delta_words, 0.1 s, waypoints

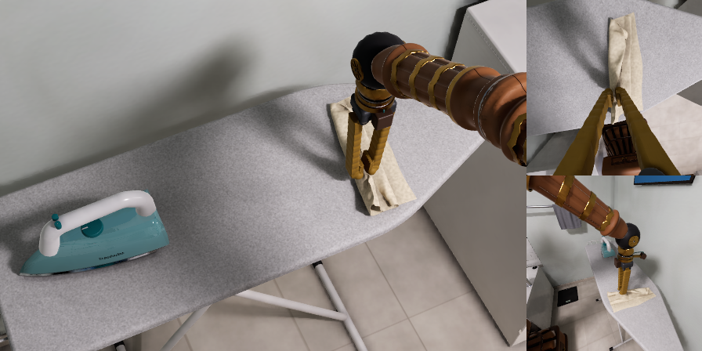R 201 1448 924, 1 100 0, 93 -1 37, 6. Camera 2385, 0 85 53, 100 0 0

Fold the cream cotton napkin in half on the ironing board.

R left 34 down 16 near 13 tipaway 0 open 1
